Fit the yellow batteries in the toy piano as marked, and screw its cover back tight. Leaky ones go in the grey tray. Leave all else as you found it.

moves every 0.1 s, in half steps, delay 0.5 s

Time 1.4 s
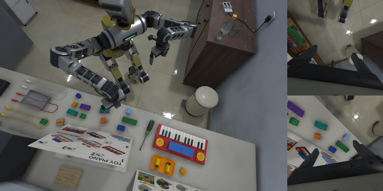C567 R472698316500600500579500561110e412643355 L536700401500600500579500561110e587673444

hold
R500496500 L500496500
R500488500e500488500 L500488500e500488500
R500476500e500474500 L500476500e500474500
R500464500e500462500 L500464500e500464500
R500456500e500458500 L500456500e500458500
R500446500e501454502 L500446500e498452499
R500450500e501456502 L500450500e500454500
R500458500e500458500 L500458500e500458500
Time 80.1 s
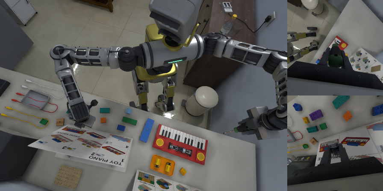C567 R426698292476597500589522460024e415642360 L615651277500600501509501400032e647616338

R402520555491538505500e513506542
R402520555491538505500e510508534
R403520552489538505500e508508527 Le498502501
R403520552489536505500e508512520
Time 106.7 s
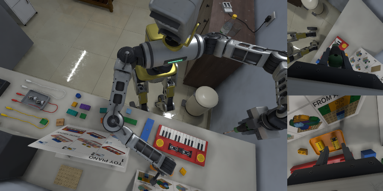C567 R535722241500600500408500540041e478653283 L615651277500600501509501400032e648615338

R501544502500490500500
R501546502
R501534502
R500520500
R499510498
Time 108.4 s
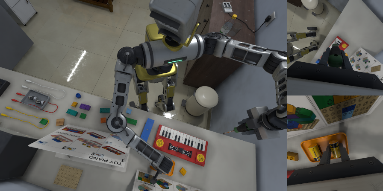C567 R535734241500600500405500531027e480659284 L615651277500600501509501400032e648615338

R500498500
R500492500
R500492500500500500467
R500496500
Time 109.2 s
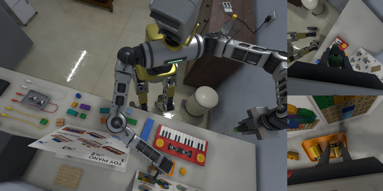C567 R535733241500600500405500531024e480659284 L615651277500600501509501400032e648615338

R500484500
R500464500
R500444500e488466495
R500434500
R500442500
R498460501
R498482501
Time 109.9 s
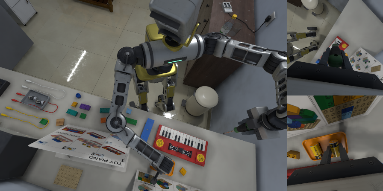C567 R535729241500600500405500531024e479657283 L615651277500600501509501400032e648615338

R500494500
hold
hold
R502488501500504500500
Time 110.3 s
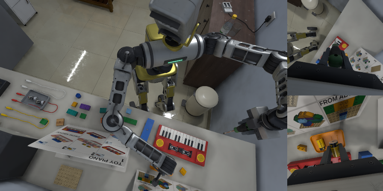C567 R535719241500600500405500531024e477652283 L615651277500600501509501400032e648615338

R509478503500512500500
R530476510500534500500
R554484519500558500500
R570492525500576500500
R579500526500584500500e560500497
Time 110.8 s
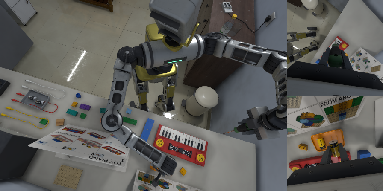C567 R535717241499600500405499531024e477651283 L615651277500600501509501400032e648615338

R581502526500588500500e566498499
R583500525500590500500
R583498525500590500500
R580500524498588501500
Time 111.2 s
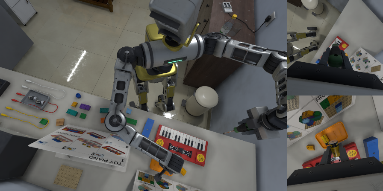C567 R543713244500600500419500559024e481649282 L615651277500600501509501400032e648615338

R571504522498580499500
R561510521499566498500
R541516513500544500500
R525520507500526500500
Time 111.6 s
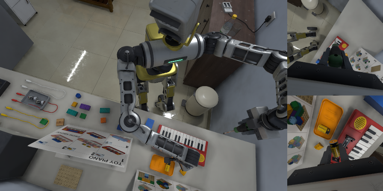C567 R563713250500600501480499598024e499650282 L615651277500600501509501400032e648615338

R509516503
R502510501e502498499
R498506501
R500502500
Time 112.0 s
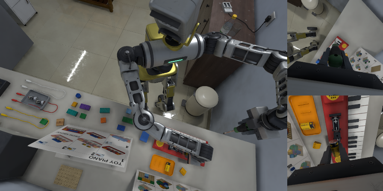C567 R576715254499600500528500596024e511652285 L615651277500600501509501400032e648615338

hold
R501500502500502500500
hold
R500500500500500500500
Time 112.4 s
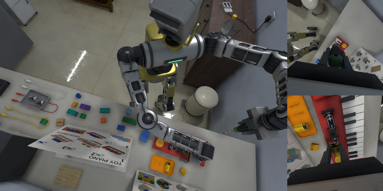C567 R577718255500600500533500595024e512653286 L615651277500600501509501400032e648616338

hold
hold
R500504500
R500510500
R500514500
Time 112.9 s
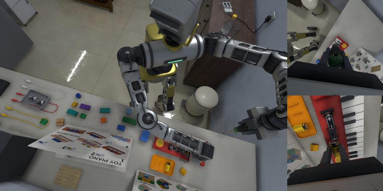C567 R577718255500600500533500594024e512653286 L615651277500600501509501400032e648615338

R498516501
R498518501
R500520500
R500522500
R500522500
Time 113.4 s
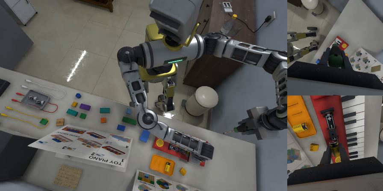C567 R577719255500600500533500594024e513654286 L615651277500600501509501400032e648615338

R500520500
R502518499
R501520498
R501516498
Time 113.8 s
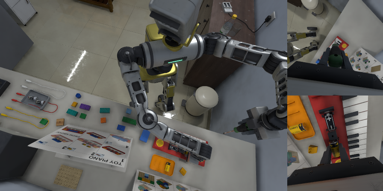C567 R577723255500600500533500594024e513656287 L615651277500600501509501400032e648615338

R501514498
R501516498
hold
hold
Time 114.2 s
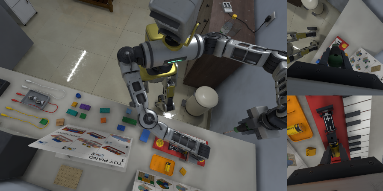C567 R577727255500600500533500594024e514658287 L615650278500600501509500400032e648615338

R501510498
R501504498
R501502498
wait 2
R501502498500500500516
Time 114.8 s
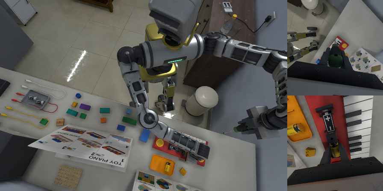C567 R577727255500600500533500594024e514658287 L615650278500600500509500400032e648616338

hold
hold
hold
hold
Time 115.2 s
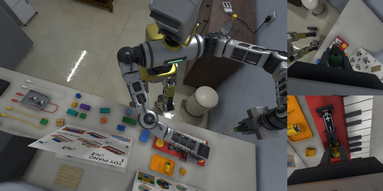C567 R577727255500600500533500594024e514658287 L615650277500600501509501400032e648616338

hold
R500480500
R498458499
R493436496500508500500
R486428489500522500500e479458487
